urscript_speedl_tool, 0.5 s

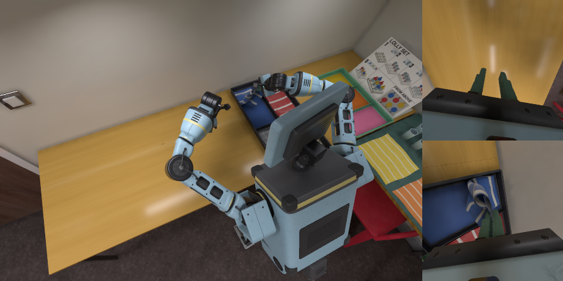R 310 959 847, -23 83 51, -33 -56 76, 3. L 30 943 568, 0 100 0, 16 0 -99, 30. Base. Camera 1943, 4 89 46, 100 -4 0

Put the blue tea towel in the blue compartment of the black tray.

speedl(in_tool([0.002, -0.072, 0.017, 0.06, 0.00, 0.00]), a=5) # right
rq_move(253) # right
speedl(in_tool([0.000, 0.000, 0.000, 0.00, 0.00, 0.00]), a=5) # left
rq_move(186) # left
set_base([0.000, 0.000, 0.000])
